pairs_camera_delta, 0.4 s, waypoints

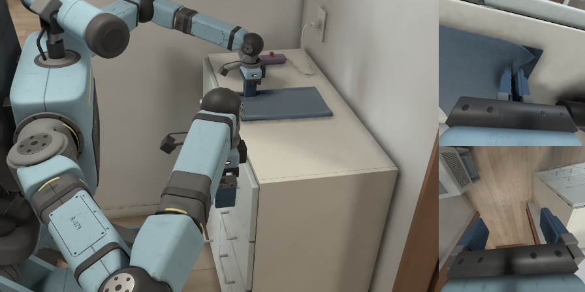R 1 77 1056, -2 83 55, -18 -55 82, 94. L 103 -184 1822, -1 83 55, -18 -55 82, 7. Camera 1729, 2 -83 -55

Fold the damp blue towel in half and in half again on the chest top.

R: position x=+0 y=+0 z=+0 | L: position x=+0 y=+2 z=-1 grip=-5
